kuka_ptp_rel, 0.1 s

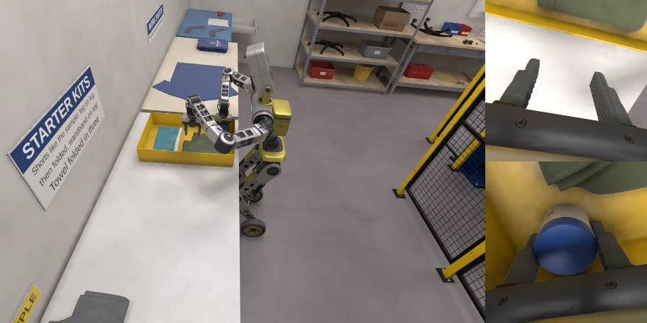R joints 89 48 -110 136 75 -77 0, 280 -151 842, -1 0 -100, 100 0 -1, 57. L joints 105 47 -84 100 101 -103 -35, 443 206 1063, 5 0 -100, -100 0 -5, 60. Torso joints 381. Base. Camera 267 1407 2010, -8 -72 -68, -99 0 11

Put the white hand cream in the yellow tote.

R: PTP_REL {A1 0.12, A2 0.04, A3 0.11, A4 0.08, A5 0.17, A6 -0.07, A7 -0.01}
R: GRIP(89.8)
